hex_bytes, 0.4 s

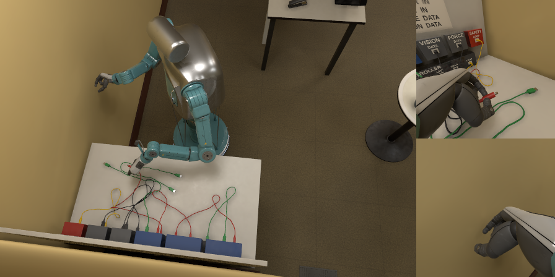R -724 1590 990, -69 57 -45, -54 0 84, 17, tips 15 25 125, 15 70 125, 6 43 74. L -502 1679 519, -50 84 22, 40 0 92, 0, tips 18 -35 106, 19 -56 108, 7 -45 63. Base. Camera 1781, -4 92 38, 100 4 0

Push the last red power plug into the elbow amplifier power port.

800800800800800800D3680080080080080080080080080049F6EF45DA917C13EAFFF8017F37F9800800800800800800800800800
